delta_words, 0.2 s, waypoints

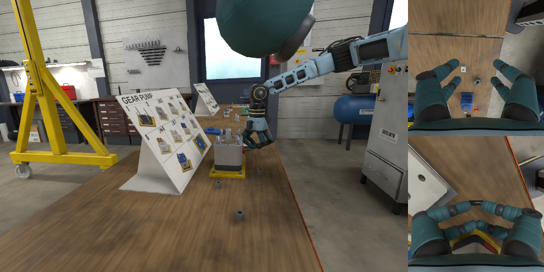R 189 276 738, -4 100 -3, 65 0 -76, 13, tips 19 -14 109, 19 15 109, -19 6 108, -19 -6 108. L -29 -17 27, 0 100 0, 98 0 -18, 57, tips 18 37 131, 19 -36 131, -19 -37 131, -19 37 131. Base. Camera 294, -1 27 96, 100 5 0

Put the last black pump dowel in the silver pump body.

R left 11 up 6 away 25 cw 1 close 13t500502499i500496498m500498499r500502499 L right 0 open 1t500501500i500500500r500500500 B500500500
